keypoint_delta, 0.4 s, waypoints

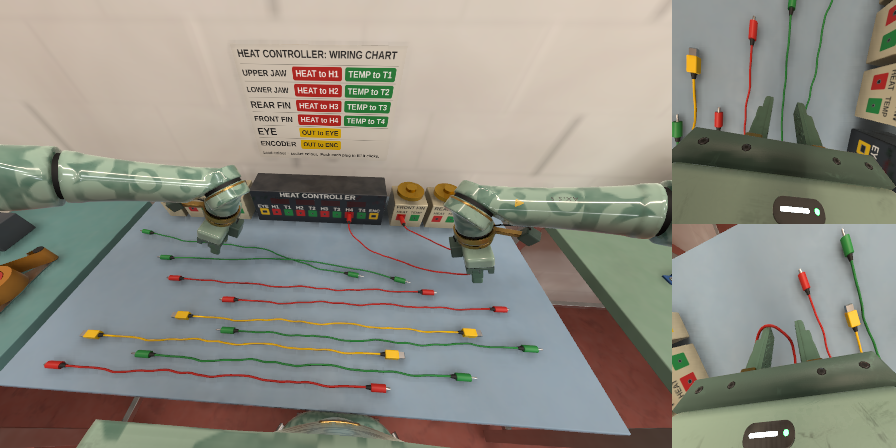R 324 456 274, 40 91 -9, -21 0 -98, 31. L -295 451 350, -41 91 7, 14 -1 99, 30. Base. Camera 535, 0 73 68, 100 0 0

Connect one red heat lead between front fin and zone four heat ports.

R500507499504498489499499499 L485509498493500491501500490 B501500500
